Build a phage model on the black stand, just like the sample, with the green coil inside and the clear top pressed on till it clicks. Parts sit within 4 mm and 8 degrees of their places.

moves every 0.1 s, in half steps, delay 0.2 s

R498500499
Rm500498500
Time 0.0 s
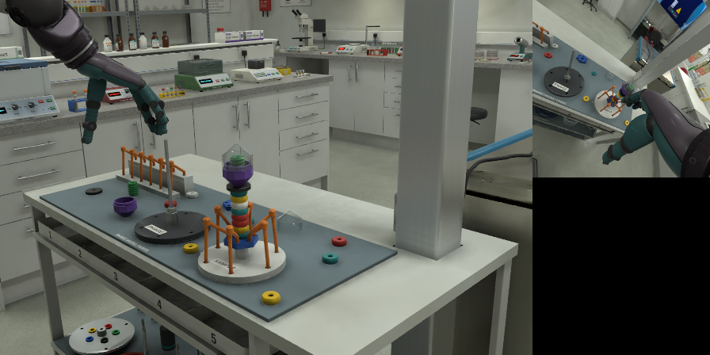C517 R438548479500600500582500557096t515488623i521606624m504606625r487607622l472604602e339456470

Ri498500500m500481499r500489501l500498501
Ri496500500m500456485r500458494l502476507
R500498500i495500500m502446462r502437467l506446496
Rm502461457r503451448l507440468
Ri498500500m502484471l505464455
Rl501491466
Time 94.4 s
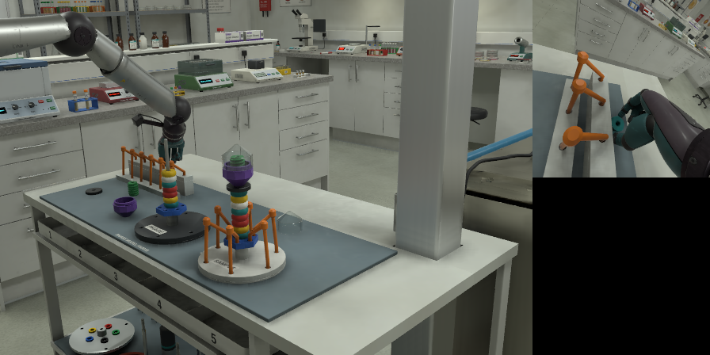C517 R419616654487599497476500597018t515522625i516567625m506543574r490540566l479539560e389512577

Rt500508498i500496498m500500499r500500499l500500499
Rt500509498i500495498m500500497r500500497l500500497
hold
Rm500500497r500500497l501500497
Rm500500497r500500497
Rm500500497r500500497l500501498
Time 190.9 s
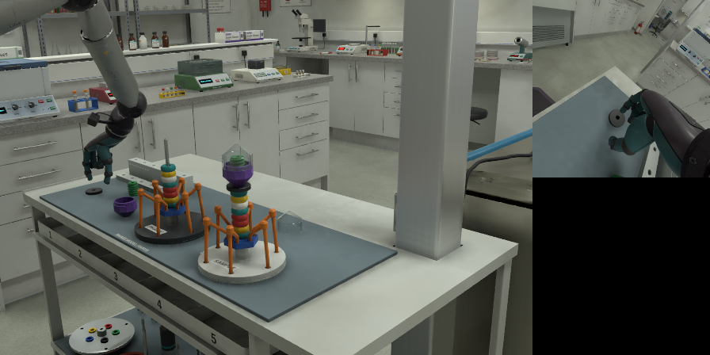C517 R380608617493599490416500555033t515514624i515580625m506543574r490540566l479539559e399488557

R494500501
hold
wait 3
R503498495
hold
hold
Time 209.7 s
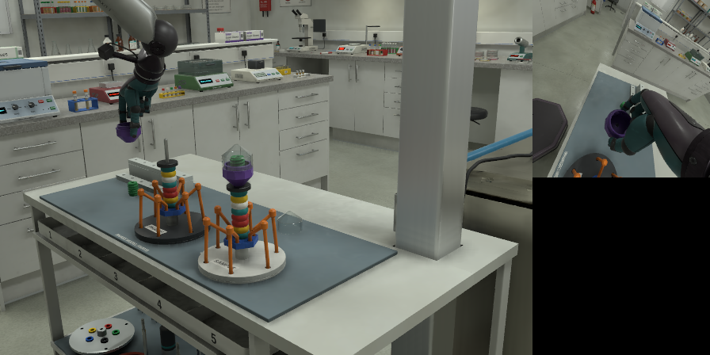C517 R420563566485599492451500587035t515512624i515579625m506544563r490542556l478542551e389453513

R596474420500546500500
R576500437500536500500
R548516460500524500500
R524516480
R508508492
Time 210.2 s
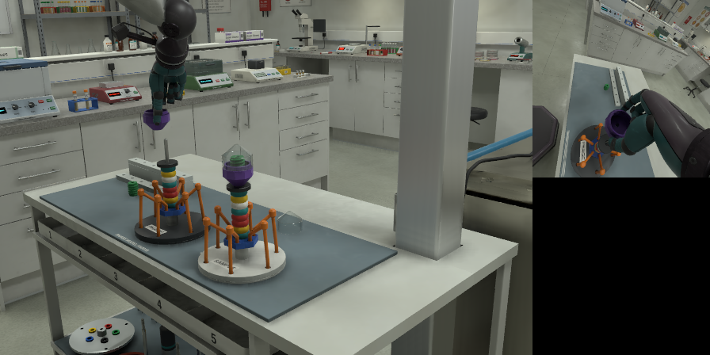C517 R439555550483598497481500598035t515512624i515579625m506545563r490543556l478542551e388453505

hold
hold
hold
R498500499498504499500
R496502499498508499500
R495508497500510500500
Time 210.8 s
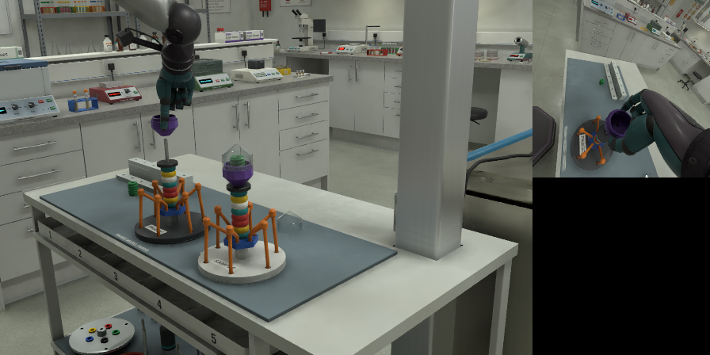C517 R443557547483598498487500599035t515512624i515579625m506545563r490543556l478542551e390455503

R495514497500508500500
R495524497500506500500
R496536499
R494552499
R494566499
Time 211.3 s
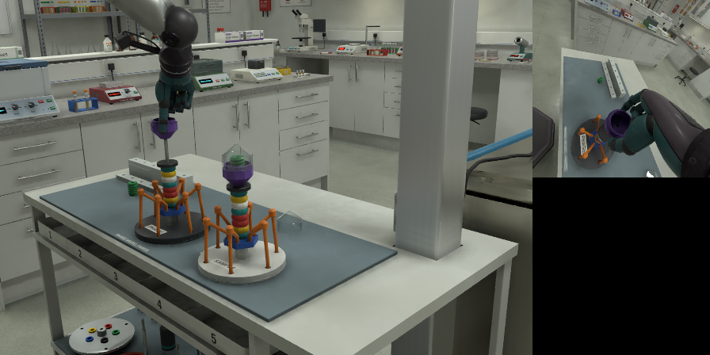C517 R442560547483598498492500600035t515512624i515579625m506545563r490543556l478542551e390455503

R496562499
R496548499
R498528499e514514505
hold
Rt503514499
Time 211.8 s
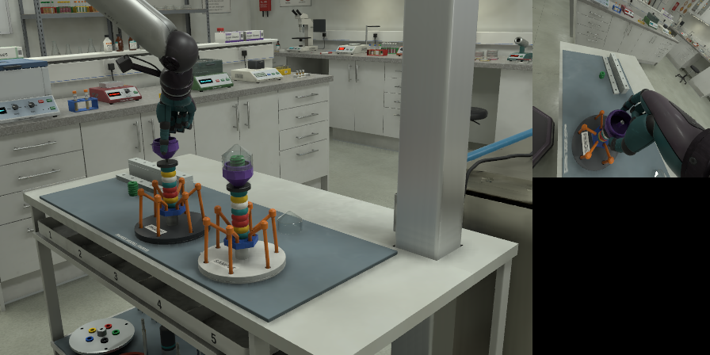C517 R442571547482598498493501600035t514512624i515579625m506545563r490543556l478542551e394461502

hold
hold
hold
Rt501507500i501493500
R496498499t499500500i500499500
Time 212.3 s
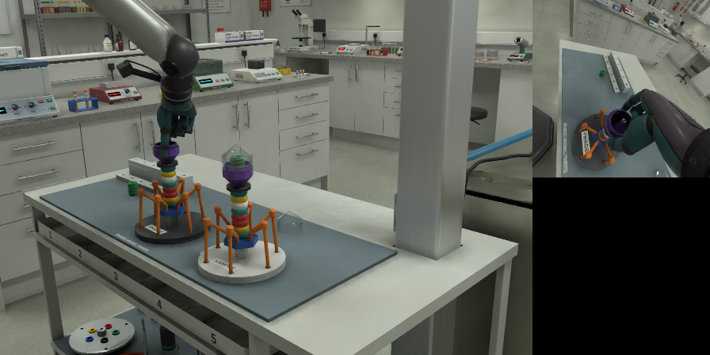C517 R442572547483599498493501600035t515512624i515579625m506545563r490543556l478542551e395461503

R498496499t500498500i500502500
Rt500496500i500504500
R500494500t500493500i500508500m500499503r500499502l500499501
R502490501t500495500m500499507r501496503l501497503
R521474503i500503500m500498507r500499505l500499504
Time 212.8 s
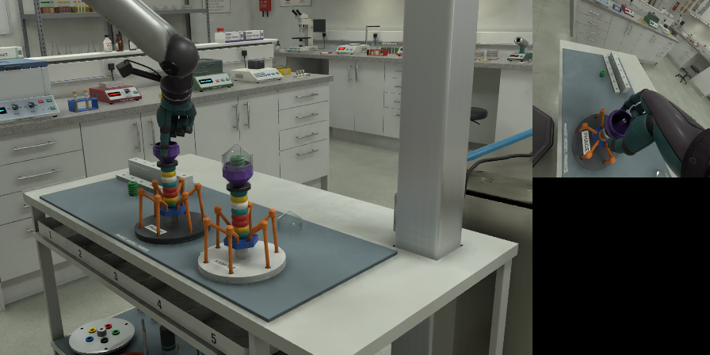C517 R442572547483598498493501600040t515509625i515583625m506545563r490543556l478542551e395461503

R539452507m500500506r500499504l501499503
R540422513m500500504r500501505l500501504
R524404523500498500500t500501500m500500503l501499504
R487422550500494500500m500500502r500501503l501499504
R457460578500490498500r500500502
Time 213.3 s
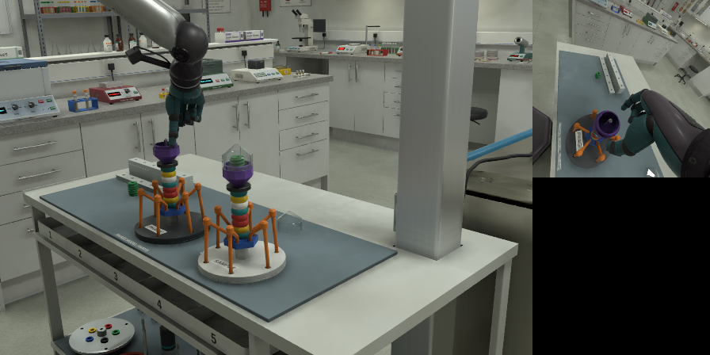C517 R448564548483598498493501600046t515505624i515588625m506543573r490541563l478540557e395461504

R432508596500488498500l500500501
R425540602501488498500r500499501
R423556600501488498500
R423562600502488500500
R425564600501488498500
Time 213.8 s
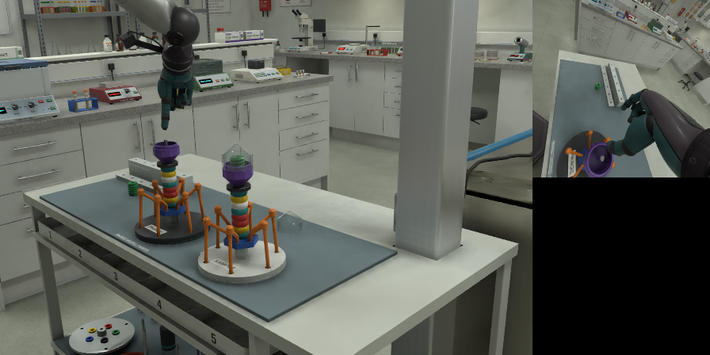C517 R439561564484599497486501599045t515506624i515588625m506543574r490541566l479539560e391455510

R427566601501488498500
R429568601501488498500
R430568603501488498500
R430570603500488498500e524542568
R425570602500488498500e521544573
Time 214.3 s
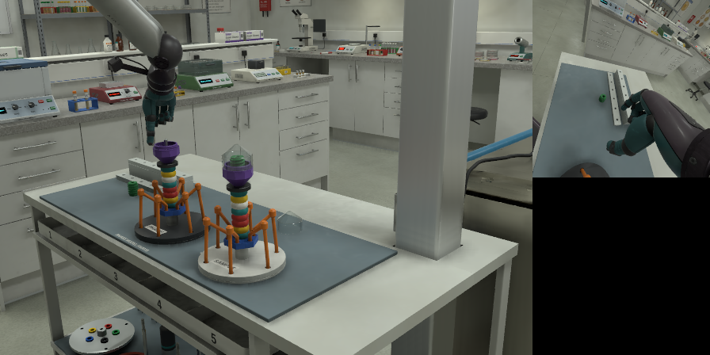C517 R425574584485599496478500598045t515506624i515588625m506543574r490540566l479539560e395460519

R425572600501488498500e520550575
R426576596501490498500
R434588587501490498500
R444596575502492500500
R459594553502494500500
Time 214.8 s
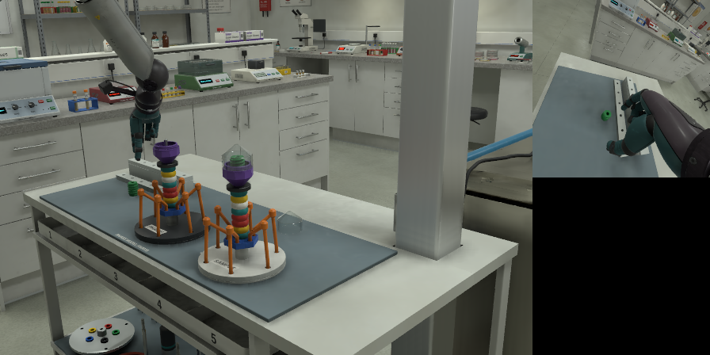C517 R411589604486599495470501595045t515506624i515588625m506543574r490540566l479539560e399469532

R474582531
R488554511
hold
hold
hold
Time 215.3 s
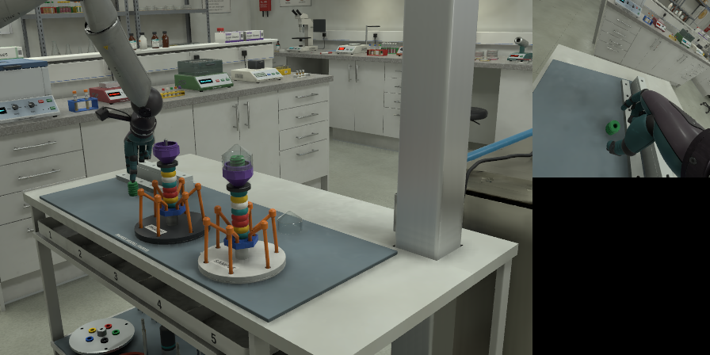C517 R405605613486599495467500594045t515506624i515588625m506543574r490540566l479539560e404483541

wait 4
R500498498
hold
hold
R502512501t500511500i500489500
R503524503
R501530504t500510500i500489500
R500526502t500508500
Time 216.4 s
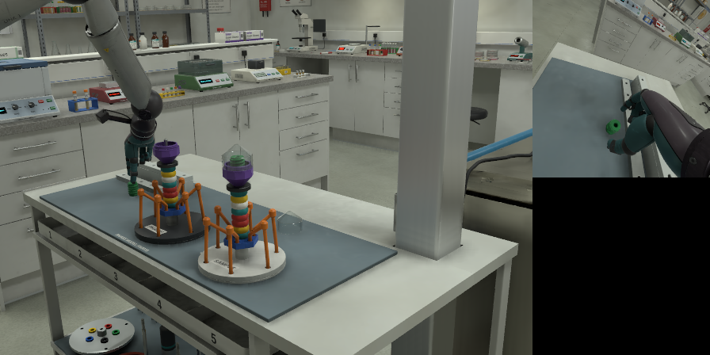C517 R405606613487599495467500594036t515511625i515581626m506543574r490540566l479539560e405484541

R500516500t500502500i500495500
Rt500502500i500497500
Rt500501499i500495499
Rt501507499i501492499m500500498r500500498l500500498
Rt500501500i500501500m500500501r500500501l501500500
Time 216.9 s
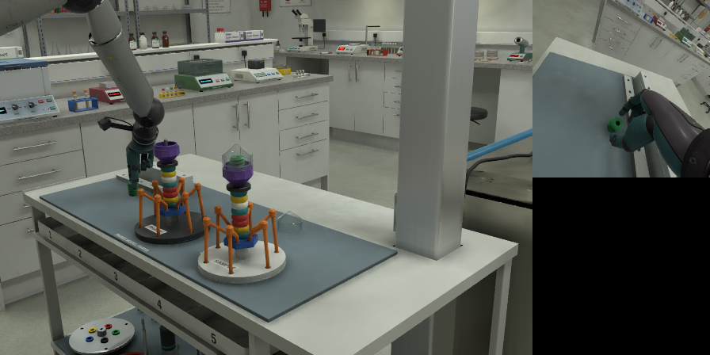C517 R405610613487599495467500594023t515520625i515573626m506543574r490540566l479539560e406488543

Ri500503500m500500501r500500501
Rt500503500i500497500l500500501
Ri500496500
Rt500505500
Rt500504500i500496500
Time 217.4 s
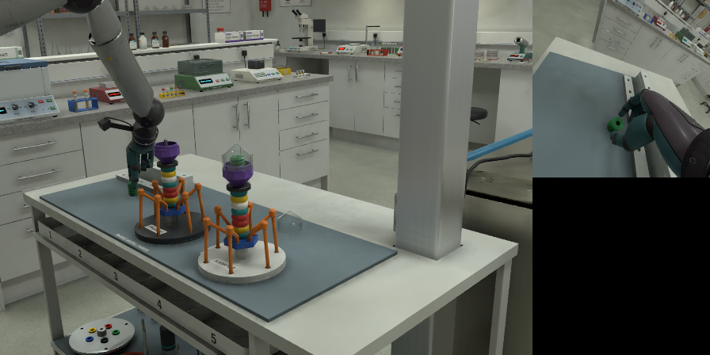C517 R405610613487599495467500594017t515524624i515569625m506543574r490540566l479539560e406488543

Rt500499500
Rt500501500i500498500
Rt500507498i500495498m500500498r500500498l501500498
Rt501512498i501492498m500500497r500500497
Rt501510498m500500497r500500497l501500497
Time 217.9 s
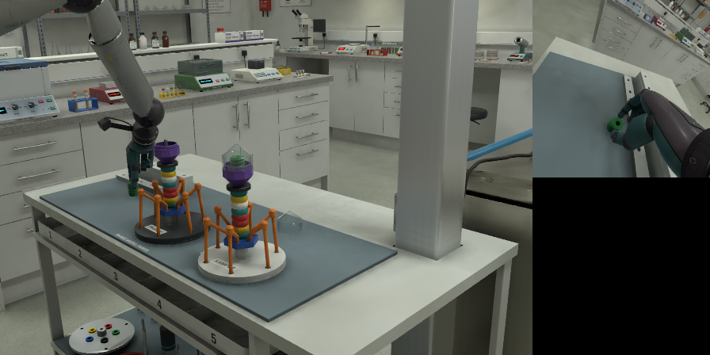C517 R405610613487599495467500594015t515525624i515566626m506543574r490540566l478539560e406488542

Rt501510498i501491498m500500497r500500497
R501492494m500500497r500500497l501500497
R504482489m500500497r500500497
R514462472m500500497r500500497l500500498
R527440448m500500497r500500497l500500498
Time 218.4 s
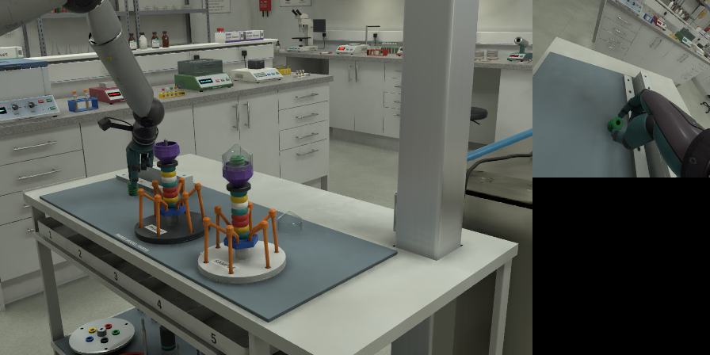C517 R406610613487599495467500594012t515528624i515566625m506543569r490540561l479539555e406488542

R542420424
R548410408m500500497r500501498l500501498e481422437
R553404401
R552404399
R554404399m500501499r499501499l500501499
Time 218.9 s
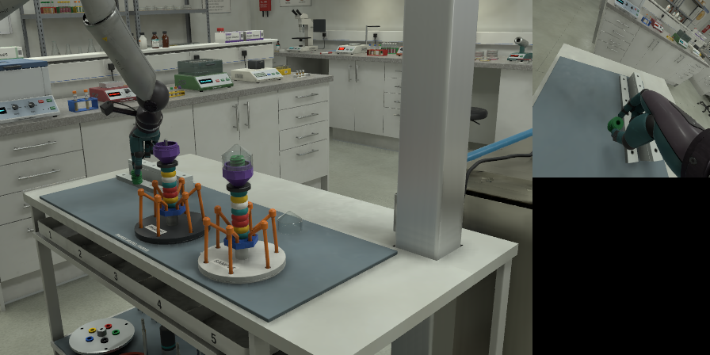C517 R412597602487599496467500594012t515528624i515566625m506544565r491541558l479540552e404478534

R552404397
R552402397
R552400397m500501499r500502499l500501500
R554400399
R556400396
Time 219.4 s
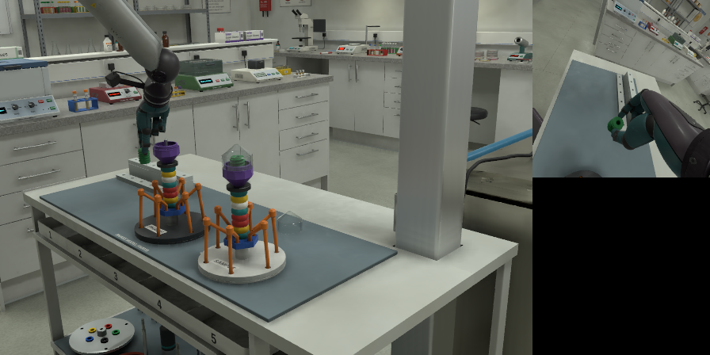C517 R423578582487599496467500594013t515528624i515566625m506545563r490542556l478541551e398464520

R558400396
R556402396
R556408396
R557418392
R550450406
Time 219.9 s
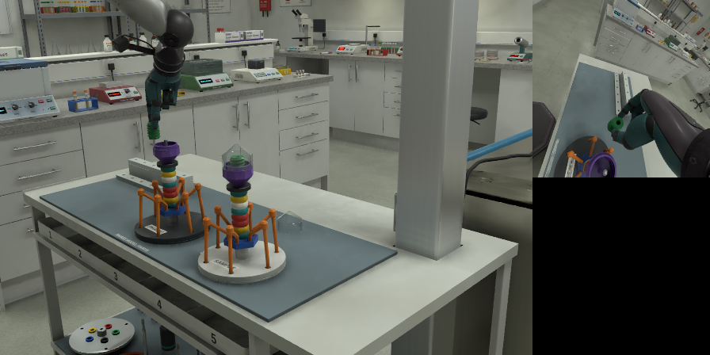C517 R434559562487599496467500594013t515528624i515566625m506545562r490543556l478542551e391455510

R533498433
R516530463
hold
hold
R498504499
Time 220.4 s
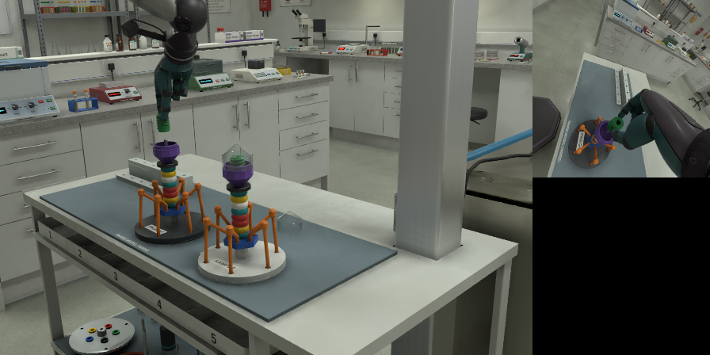C517 R442554547486599496467500594013t515528624i515566625m506545562r490543556l478542551e390455504

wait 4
R496498501
hold
hold
R496506501502500500500
R498516499504500501500
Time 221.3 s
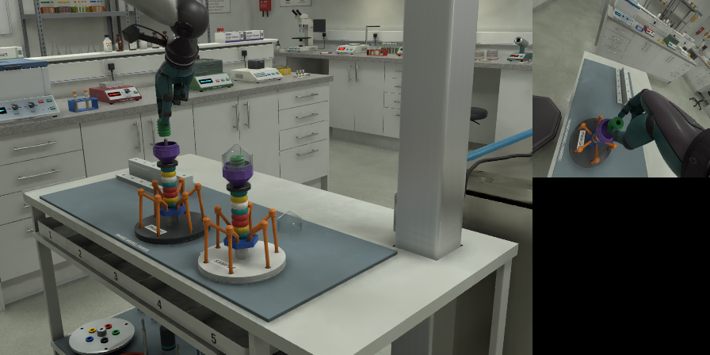C517 R442555547487599495467500594013t515528624i515566625m506545562r490543556l478542551e391457504

R498534499
R500546498504498499500
R498550500
R498546500e519522504
R498530500500500500500
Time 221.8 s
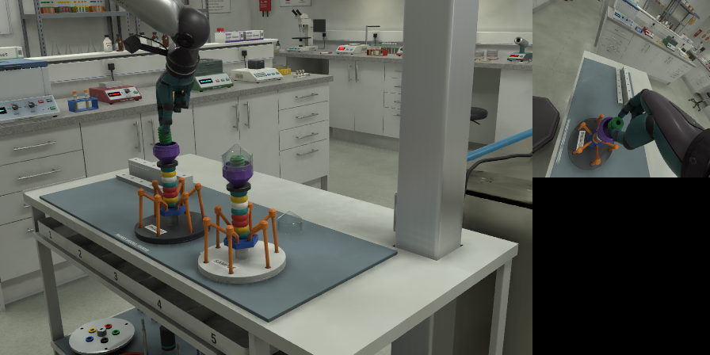C517 R443561547486599497467498594013t515528624i515566625m506545562r490543556l478542551e393459503

R498516500
hold
hold
hold
Rt500505499i501495499
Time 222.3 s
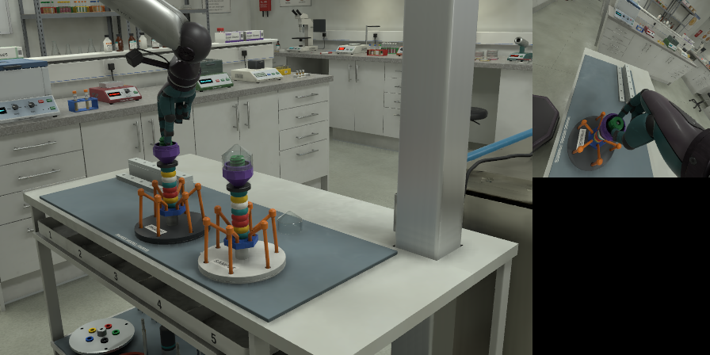C517 R443566547486599498466498594013t515528624i515566625m506545562r490543556l478542551e396462503

R496498501t500499500i500499500
R496496499t500498500i500502500
R496494499t500496500i500504500
R496488499t500490500i500511500m500499503r500499502l500499501
R496482499t500479500i500521500m500499506r500500504l500499503
R498468500t500483500i500517500r500499504
R505460503500504500500m500500506l501499506
R532472513500522500500m500500505r500497504
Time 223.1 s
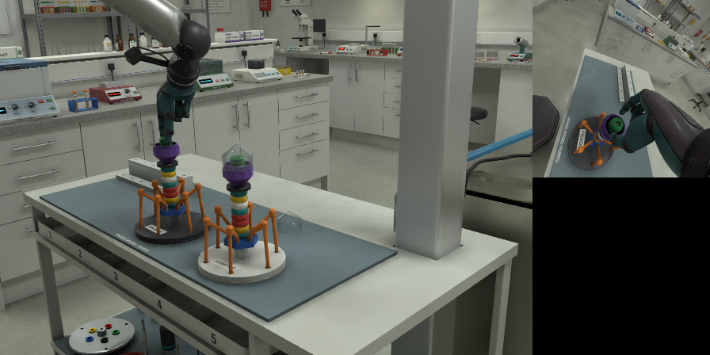C517 R442564547486599498466498594032t515515625i515579626m506544566r490543558l478541552e395461503

R563496522500544498500m500499505r500498504l500500503
R588532526500560498500r500499505l500500502
R603558525500568498500r500500502
R607576520500572498500r500500502
R608584516499574496500l501499501
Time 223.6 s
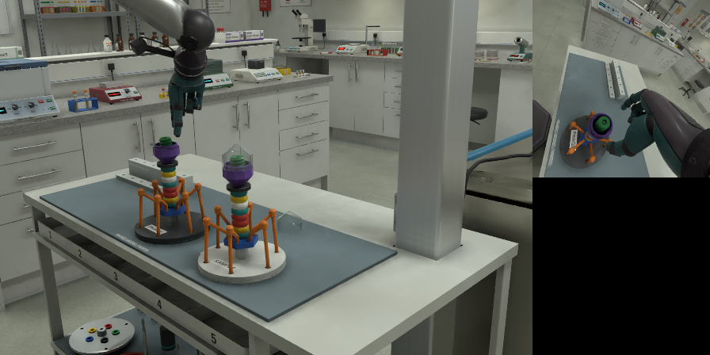C517 R450561550486599500484498599046t515505624i515589625m506543574r490540564l478540558e395461504

R609586507499576496500
R609586499499576496500
R609588491497576497500
R607590485497574497500
R606590479497574497500
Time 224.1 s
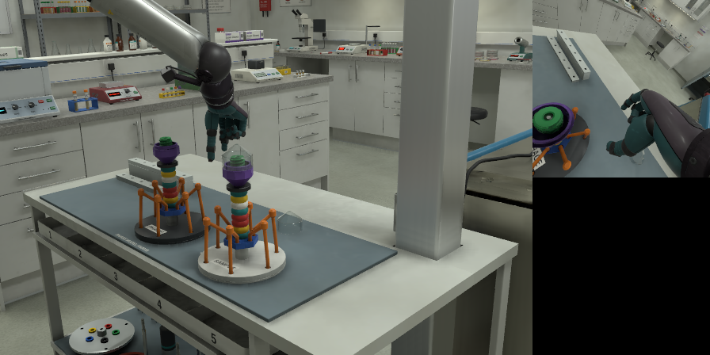C517 R472577553488599505533499595046t515505624i515589625m506543574r490540566l479539560e404474507

R605590475497574497500
R605588467498576499500
R604586463498574499500
R593574466498564499500
R574558472497552497500
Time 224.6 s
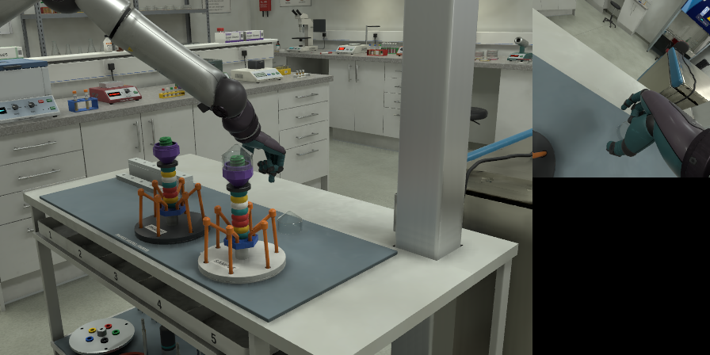C517 R494595549492599508574501567046t515505624i515589625m506543574r490540566l479539560e410490513

R546536485499534496500
hold
hold
hold
hold
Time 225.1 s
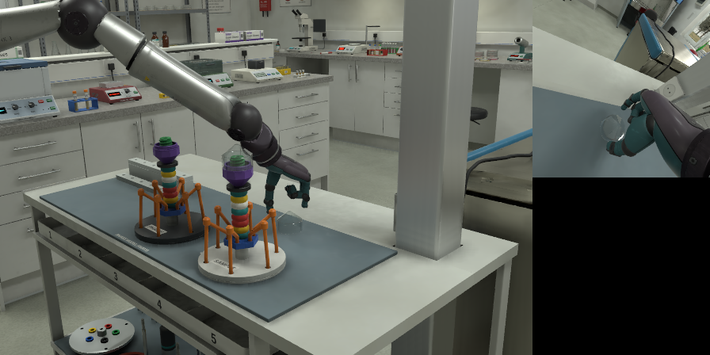C517 R508606544495599510592501539046t515505624i515589625m506543574r490540566l479539560e413505520

hold
R498516499t500503500i500497500r500500499l500500499
R497534497t500508500i500493500m500500498r500501498l500500498
R497548497t500503500i500498500m500501500r500501500l500500499
R498546499t500499500i500501500m500500501r500500501l500500501
R498530499i500503500l500500501
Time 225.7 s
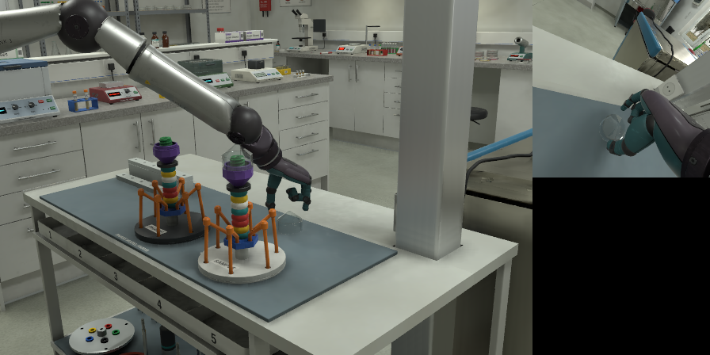C517 R508608543496599510592500538041t515508624i515585625m506543573r490540565l479539559e413507520

hold
hold
hold
hold
Rt500505500i500496500
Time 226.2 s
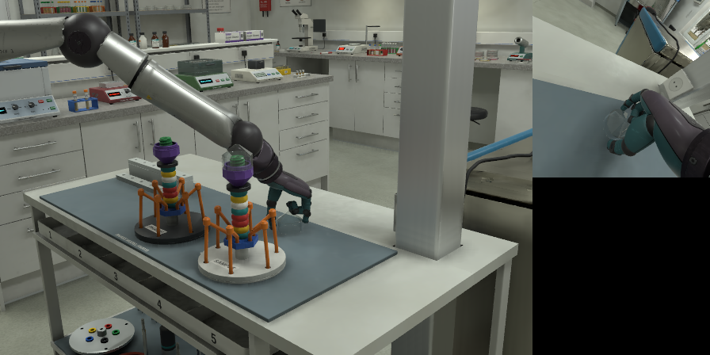C517 R508615543496599510592500538043t515507624i515587625m506543574r490540566l479539560e413513520

hold
Rt500505500i500496500
Rt500504500i500495500
Ri500495500
Rt500499500i500499500
Rt501504500i501495500m500500499r500500499l500500499
Rt501511499i501490499m500500497r500500497l501500497
Rt501515498i501486498
Rm500500497r500500497l501501497
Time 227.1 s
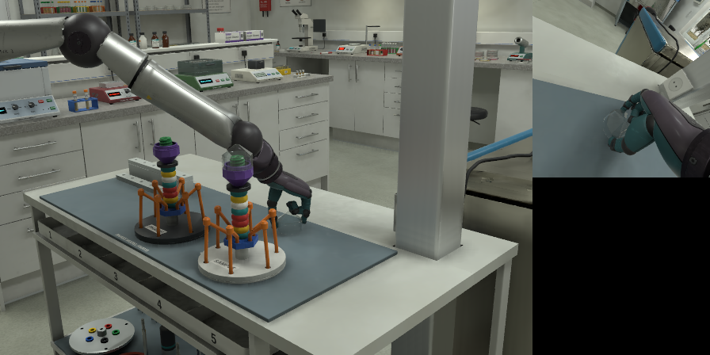C517 R508615543496599510592500538035t515512624i515581626m506543574r490540566l479539559e413513520

Rt501516498i501485498m500500497r500500497l501500497
Rm500500497r500500497l500500498
R496490501m500500497r500500497l500500498
R498476500m500500497r500500497l500500498
R496446499
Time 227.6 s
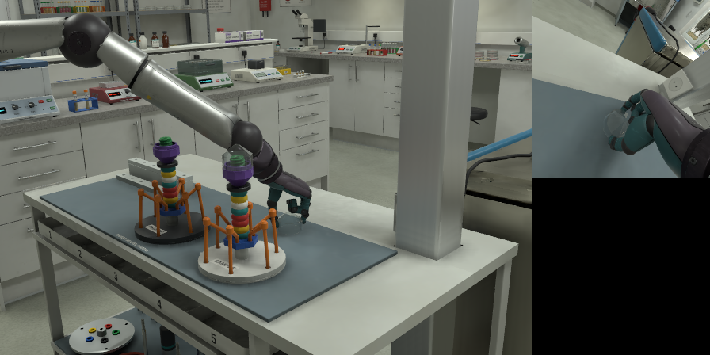C517 R508615543496599510592500538032t515514624i515579625m506543569r490540561l479539555e413513520

R491414496500498500500t500515498m500500497r500501498l500501498
R477384497500494500500e488388501
R457370502500488500500e479368491
R435372505500480500500m500501498r499501499l500501499e467360483
R415380508500474500500e458362469
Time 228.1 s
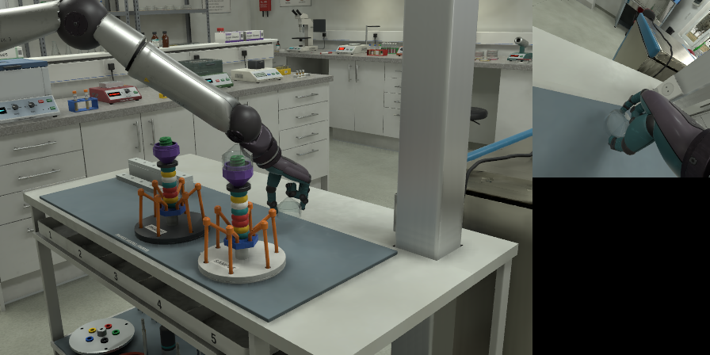C517 R507604543496599510592500539033t515514624i515579625m506543565r491541558l479540552e413502519

R399390507500468500500
R388398506500462502500m500501500r500502499l500501500
R380406506500460502500
R374410505500458502500
R370414506500458502500
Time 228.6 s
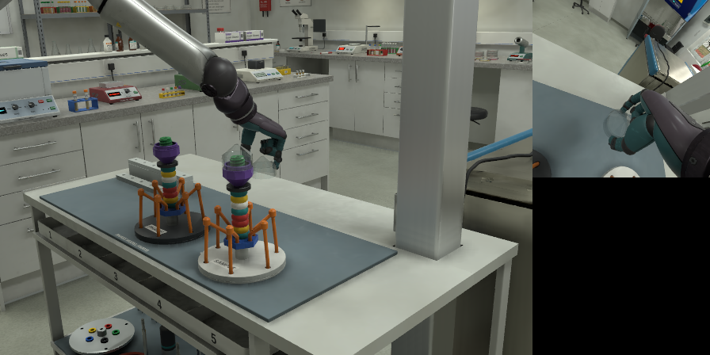C517 R492581544495599509584499554033t515514624i515579625m506545563r490542556l478541551e404475513

R368416507500458502500
R368420507500458502500
R370420506500458502500
R372428506500456502500
R370440506500456500500
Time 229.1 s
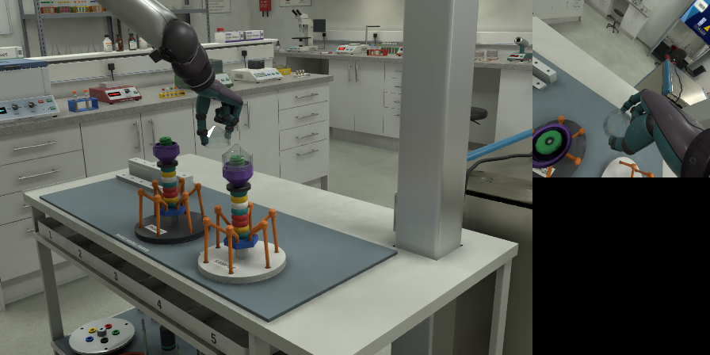C517 R468564545493599507566500575033t515514624i515579625m506545563r490543556l478542551e390455505

R384472507500462500500
R417512505500472502500
R452534505
R478532503500492502500
hold
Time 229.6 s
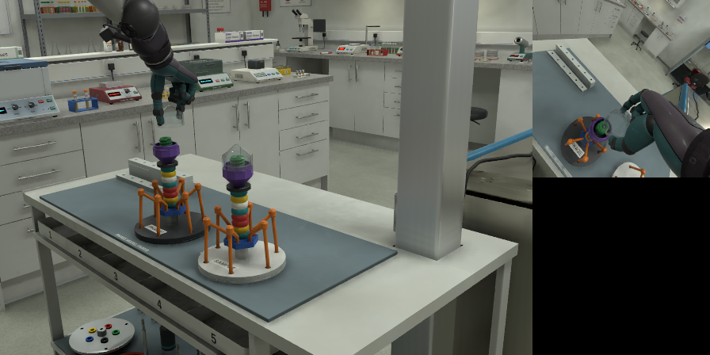C517 R445555546492600505545500589033t515514624i515579625m506545563r490543556l478542551e377444501

hold
hold
hold
R500504500500494500500
R500510500500490500500
R500522500500490500500
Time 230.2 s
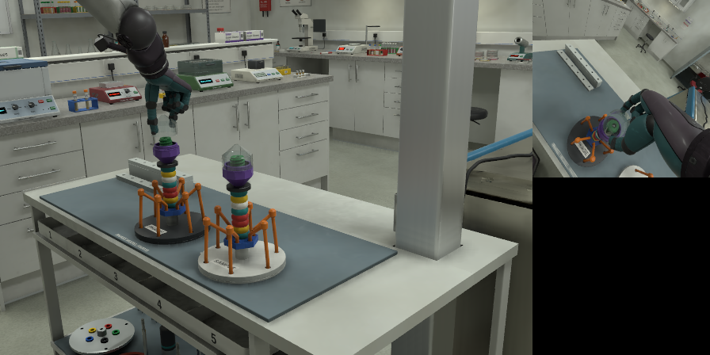C517 R442559546490599504542500591033t515514624i515579625m506545563r490543556l478542551e379446500

R500532500
R498532500
R498526500
R496522501
R496518501
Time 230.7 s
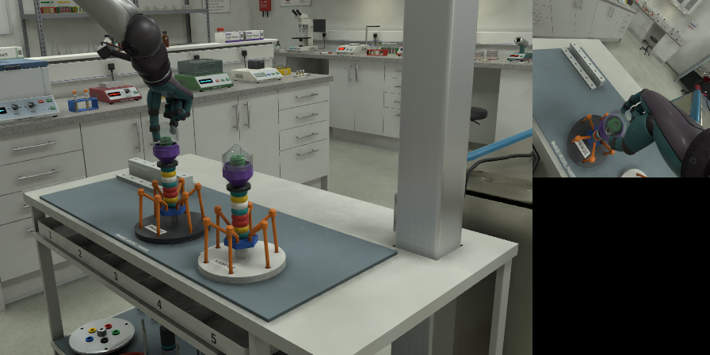C517 R443564547490599504537500593033t515514624i515579625m506545563r490543556l478542551e382449499

R496518501
R498518499
hold
hold
R498506500
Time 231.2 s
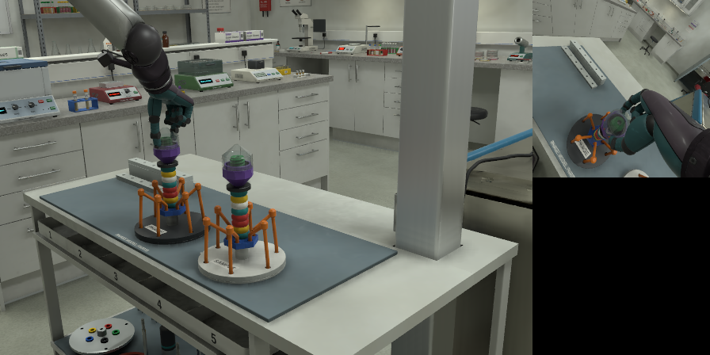C517 R442567547490599504537500593033t515514624i515579625m506545563r490543556l478542551e384451498

R498498500
R496492501
R496486499
hold
R498488499
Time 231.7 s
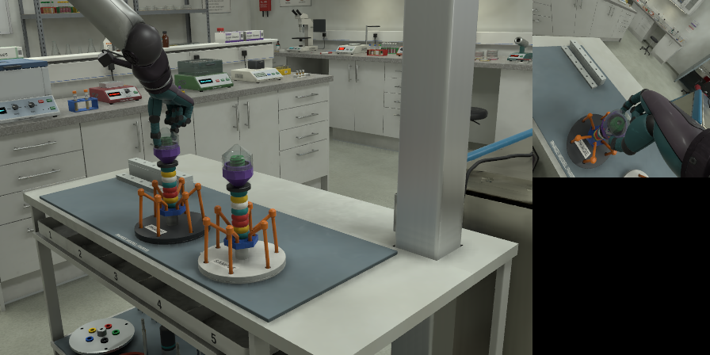C517 R443566547490599504537500593034t515514624i515579625m506545563r490543556l478542551e384451498

hold
hold
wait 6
R498504499
R498508499
R498510499
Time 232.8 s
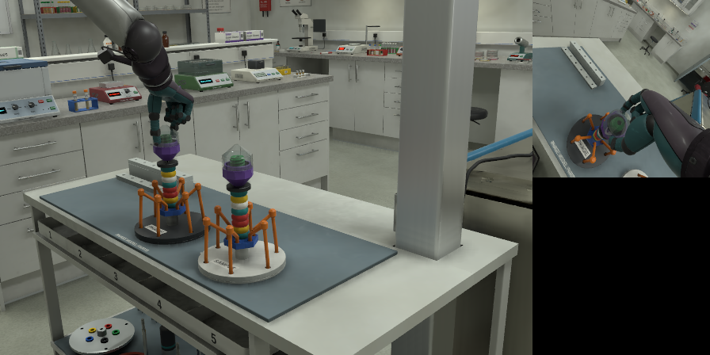C517 R443565547490599504537500593034t515514624i515579625m506545563r490543556l478542551e383450498

hold
hold
hold
hold
hold
R498500499
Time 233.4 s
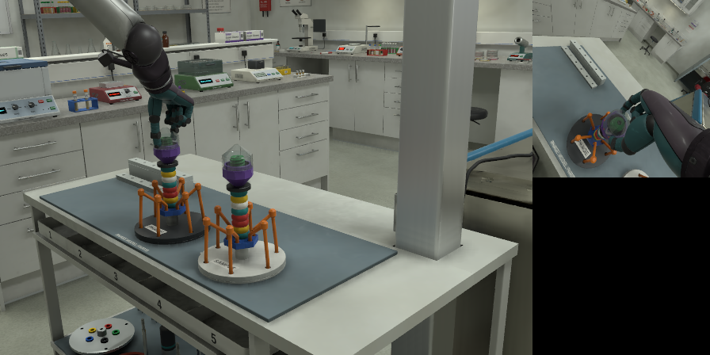C517 R443566547490599504537500593034t515514624i515579625m506545563r490543556l478542551e384451498

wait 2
Rt501508499i501493499
Rt499500500i500499500
R498498500t500498500i500502500
R498496500t500496500i500504500
R498492500t500493500i500508500m500499503r500499502l500499501
R498486499m500499507r500500504l501498505
R495460497i500503500m500498507r500499503l500499503
R493430489t501499500m500500506r500498506l501498503e459460518
R487402470m500500504l501498503
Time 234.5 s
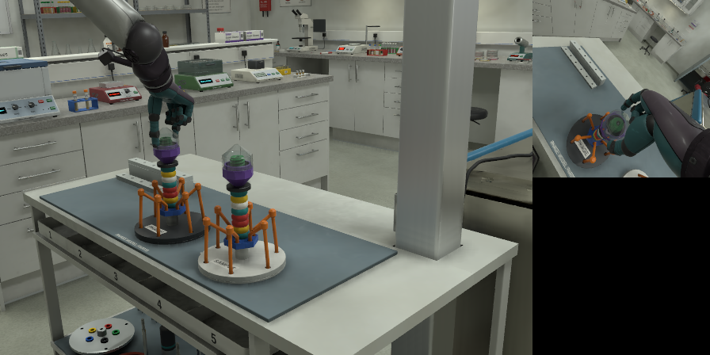C517 R443565547490599504537500593045t514506624i515588625m506544568r490542559l478540554e384450498

R477388446m500500503r500501503
R467390421r500500502
R461400404r500500502l500500502
R461420406
R466440418
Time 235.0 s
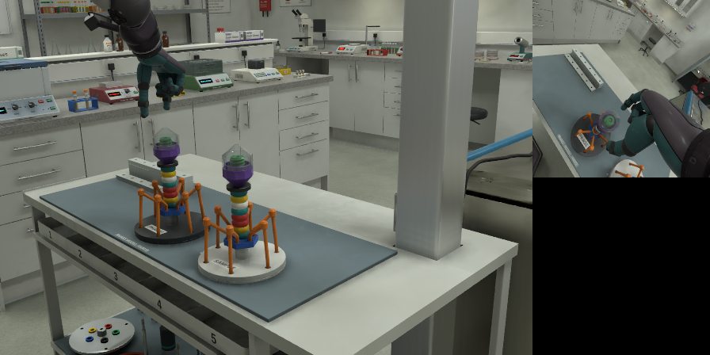C517 R439547538491599504537500593045t515505624i515588625m506543574r490541564l479538558e372441500

R476464444r500499501l500501501
hold
hold
hold
hold
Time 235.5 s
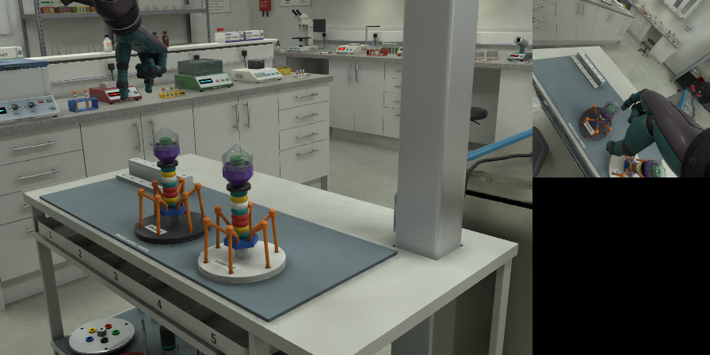C517 R434537525490599504537500593045t515505624i515588625m506543574r490540566l479539560e361435499

R498498500
hold
hold
hold
hold
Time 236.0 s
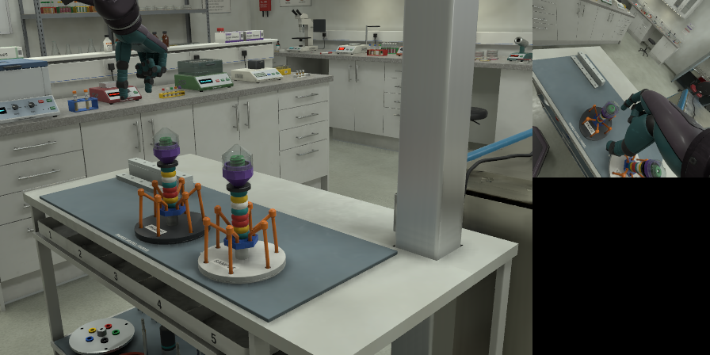C517 R434537525490599504537500593045t515505624i515588625m506543574r490540566l479539560e361435499

hold
hold
hold
hold
hold
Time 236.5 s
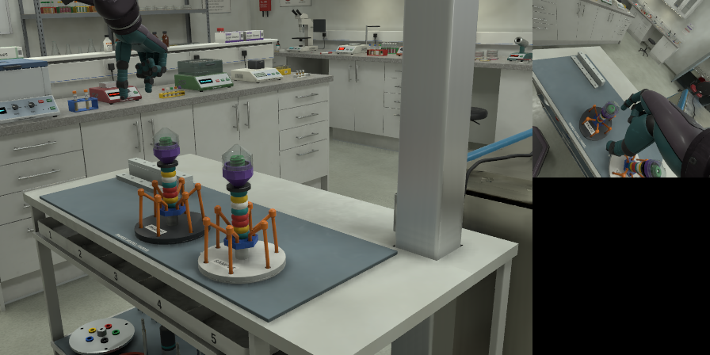C517 R435537525490599504537500593045t515505624i515588625m506543574r490540566l479539560e361435499

done
